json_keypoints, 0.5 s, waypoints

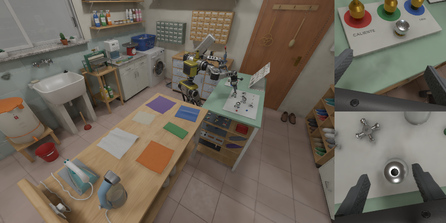R 189 -564 950, 17 -36 -92, -90 -43 0, 66. L 519 -142 952, -11 -77 -63, -99 14 0, 110. Base. Camera -1332 -1322 1797, 44 64 -63, 83 -56 1
{"right": {"points": [169.1, -520.5, 1059.8, 228.0, -545.2, 949.6, 150.8, -582.2, 949.9]}, "left": {"points": [532.5, -49.6, 1027.4, 454.7, -132.5, 951.8, 583.4, -151.3, 951.8]}, "base": [0.0, 0.0, 0.000]}

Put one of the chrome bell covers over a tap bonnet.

{"right": {"points": [163.3, -524.0, 1050.9, 223.6, -549.1, 941.5, 147.0, -587.2, 941.4]}, "left": {"points": [532.6, -49.6, 1027.3, 454.8, -132.4, 951.6, 583.5, -151.2, 951.7]}}
